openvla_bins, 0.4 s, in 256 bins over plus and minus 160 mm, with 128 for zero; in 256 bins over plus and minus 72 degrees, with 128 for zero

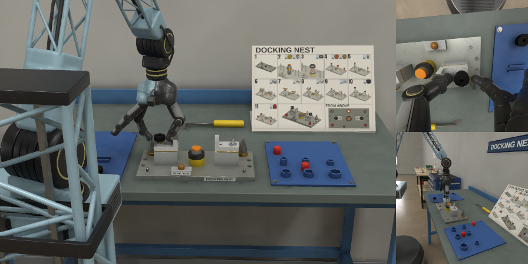R -114 7 1610, 1 92 40, -98 -6 16, 40, tips 0 -32 176, 30 125 156, 0 30 178, -30 123 159. Base. Camera 750, -1 -92 -40

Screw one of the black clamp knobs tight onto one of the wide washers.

129 128 127 126 63 100 57 128 131 129 128 128 128 128 125 128 128 128 128 128 128 128
